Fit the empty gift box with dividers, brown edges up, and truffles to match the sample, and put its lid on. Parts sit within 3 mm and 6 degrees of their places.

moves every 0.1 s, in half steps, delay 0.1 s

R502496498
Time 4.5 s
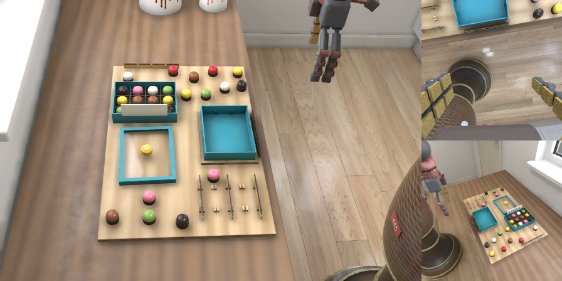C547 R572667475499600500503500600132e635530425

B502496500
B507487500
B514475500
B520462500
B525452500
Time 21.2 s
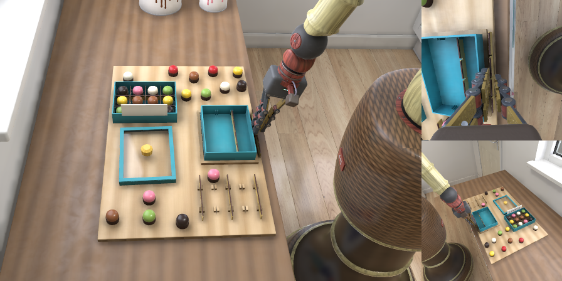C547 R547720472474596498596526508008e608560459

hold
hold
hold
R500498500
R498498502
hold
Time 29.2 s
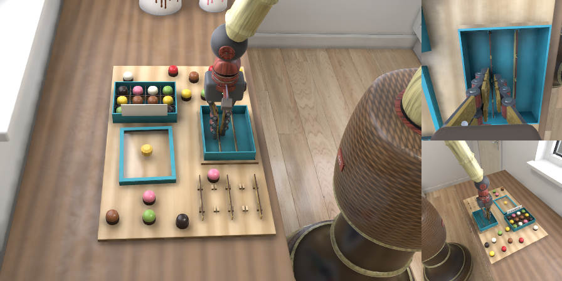C547 R519720468499600501600501509008e570558459

R506444474494500499500
R507452446488500499500
R511470421484500499500
R513486403482500498500
R514494395480500498500
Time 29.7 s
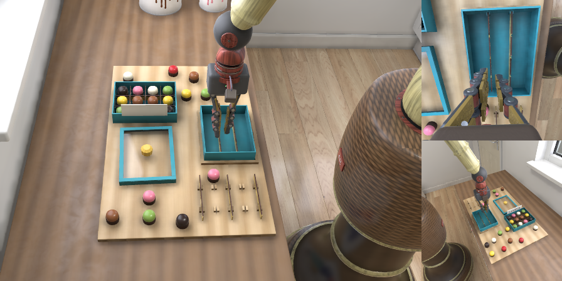C547 R521711455500600493600501509013e575551454

R514498391478500498500
R514502393476500498500
R513510399478500498500
R512518409480502498500
R510520433484502501500
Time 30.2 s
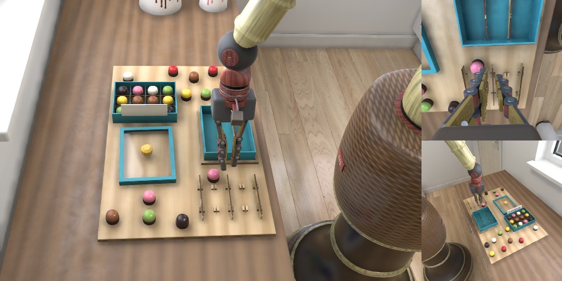C547 R525712428502597476600500509013e575554445

R508518457488500501500
R504510480
R503502494496500500500
hold
hold
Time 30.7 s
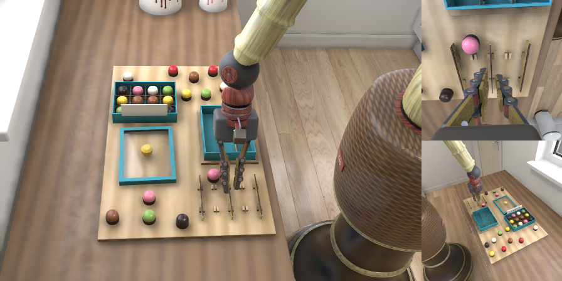C547 R526715420503595470600500509013e573557444

R502504500
R502510498
R503520494
R501524492
R503524494
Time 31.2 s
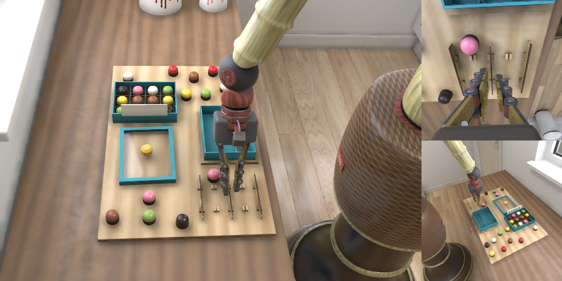C547 R526719419503595470600500509013e571560443

R502516496500500502500
hold
hold
R502496502
R502498502500500500487
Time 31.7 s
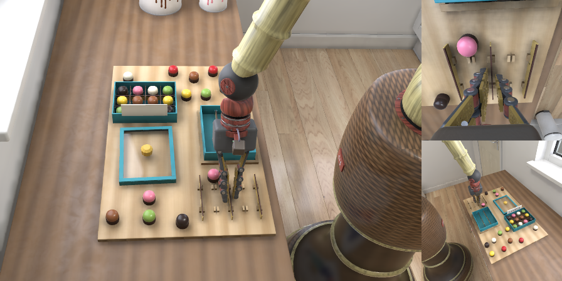C547 R526722418502595470600501509013e570561443

hold
hold
hold
hold
hold
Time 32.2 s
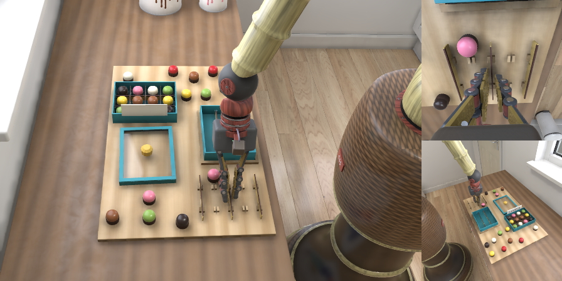C547 R526722418502595470600501509002e570561443

hold
hold
hold
hold
hold
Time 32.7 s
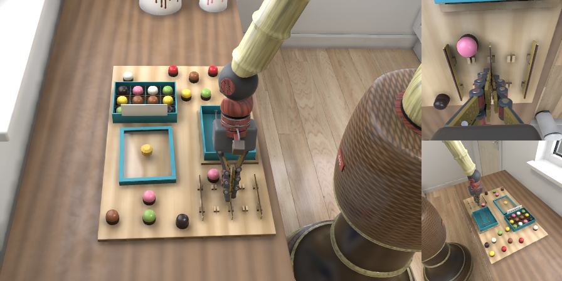C547 R526722418502595470600501509001e570561443

hold
R502490504
R501482506
R503470514500496500500
R502462524500490500500
R501458534502480502500
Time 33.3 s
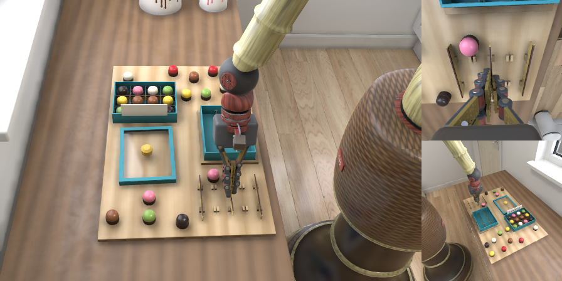C547 R526717420503595470599501512001e572558444

R500462542506472503500
R502468546506468501500
R502474548506464501500
R501482550506462501500
R499486550506462501500
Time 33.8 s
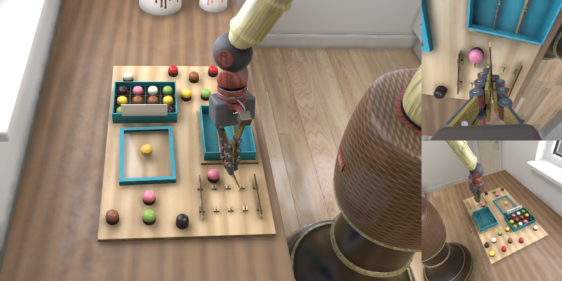C547 R525710433510597476591501542001e575554449

R501492550504464498500
R499494550504464498500
R502494548504462498500
R502494548504462498500
R502494548502462498500
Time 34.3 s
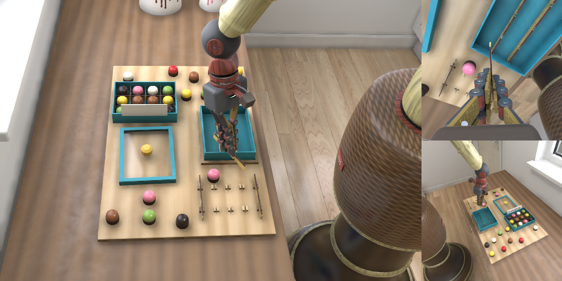C547 R525709444517597483574499567001e573555452

R502494548502464498500
R499496550500464498500
R499496550500464496500
R499496550500462496500
R502494548500462496500
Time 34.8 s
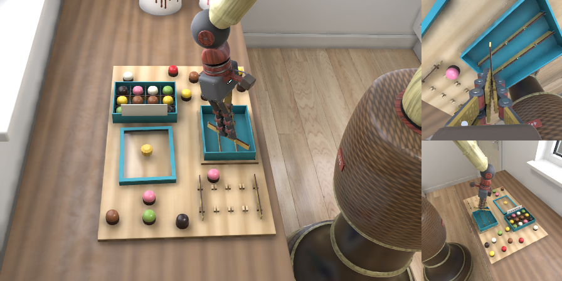C547 R524708457524597490549497587001e570557457

R502494548499464494500
R502494548499464494500
R502494548499464494500
R502494548499464494500
R502496548497464492500
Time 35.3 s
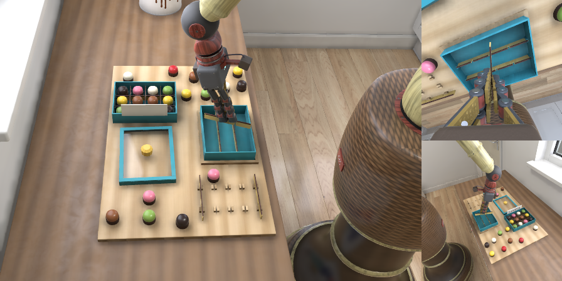C547 R524708469531595497518497598001e567559460

R500496548497464492500
R500502542497468494500
R501506536497472494500
R504510522498482496500
R503510512500490498500
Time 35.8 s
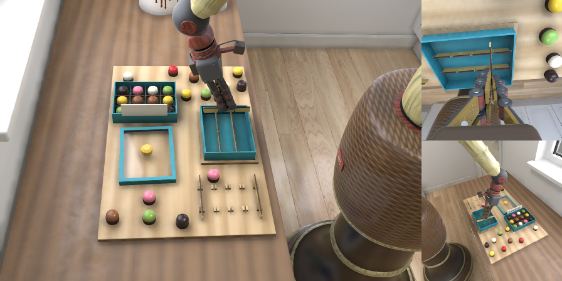C547 R523709479537593503493500600001e563563464

R502506504
R502502500
hold
hold
R500502498
R500506496498500502500
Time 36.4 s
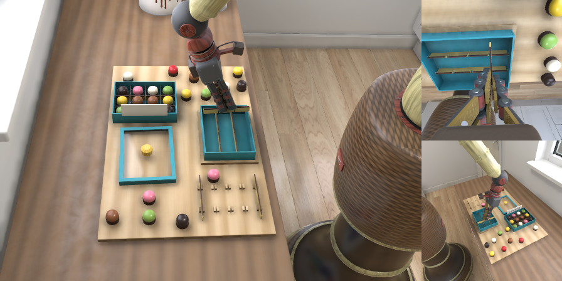C547 R523711479537593504491499600001e563564464

R500510496
R500510498
R500510498
R500508498500500502500
R504508500499500508500
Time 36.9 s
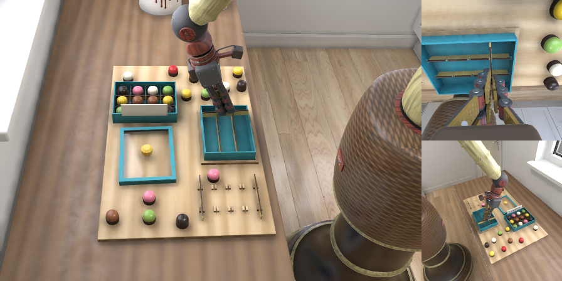C547 R523714479536593503491500600001e561566464

R504508500501500512500
R504510500499500510500
R504510498499500506500
R502508498
R502504498
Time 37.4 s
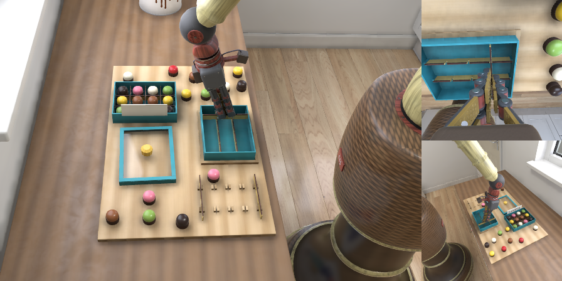C547 R523717479530595503491500600001e563565464

R502502498
R502502500
hold
hold
hold
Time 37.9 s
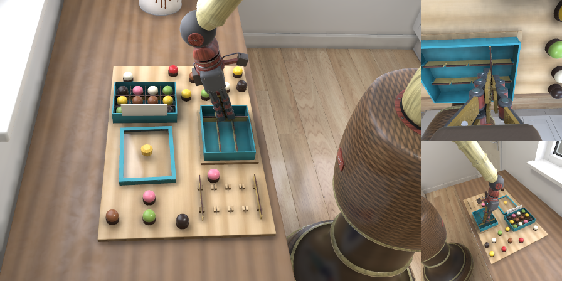C547 R523718479530595503491500600001e563566465

R502506500
R502514500
R502516500
R500508500500500502510
R502502500500500502503
hold
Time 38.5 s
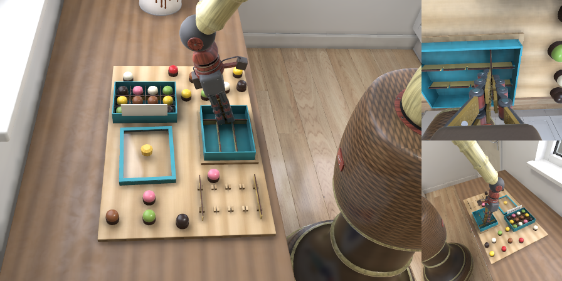C547 R523721479529596502491500600001e561568465

hold
hold
hold
hold
hold
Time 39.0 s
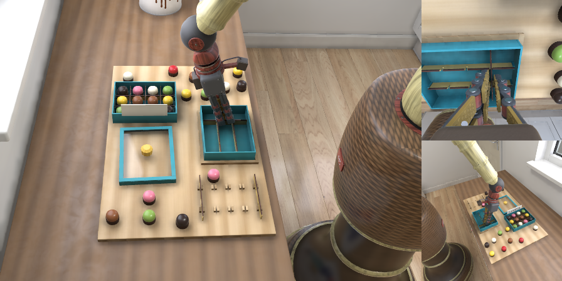C547 R523721479529596502491500600008e561568465

R498486498
R494472497500500500505
R486454495500496500500
R485446489500492502500
R484454474498482504500
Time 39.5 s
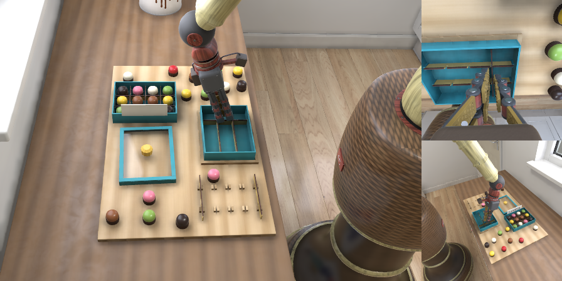C547 R521715478529596503489500599008e564564463

R488468461498474504500
R488484451498466504500
R489492447497462506500
R493496445497462506500
R493496445497462506500
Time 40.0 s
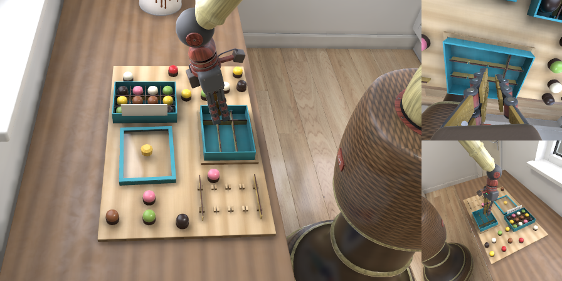C547 R518710465523597509460501592013e566559454

R493496445498462504500
R491496447498460504500
R491496447498460504500
R491498447500462504500
R493498447500462502500
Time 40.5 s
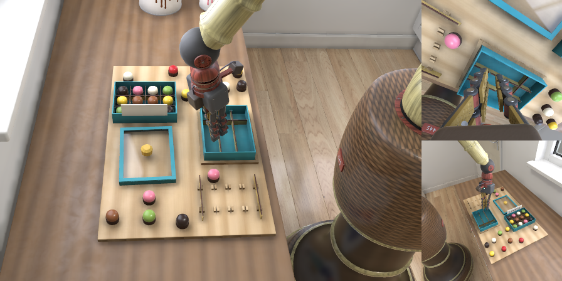C547 R516709452516598514434500575013e568558444

R493496447500462502500
R491496447500460502500
R491496447502460502500
R491498447502462500500
R491498447504462500500
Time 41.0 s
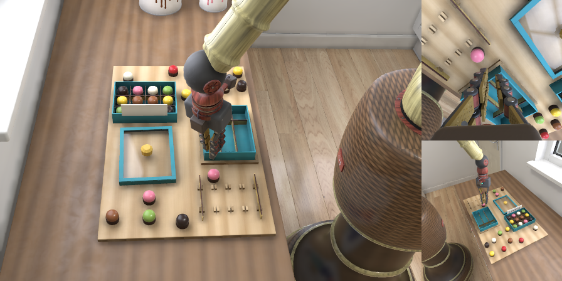C547 R513709437508597521411498545013e570558434

R491498447504462498500
R493498447504460498500
R493502449504462498500
R493510449504462498500
R491518449504462498500
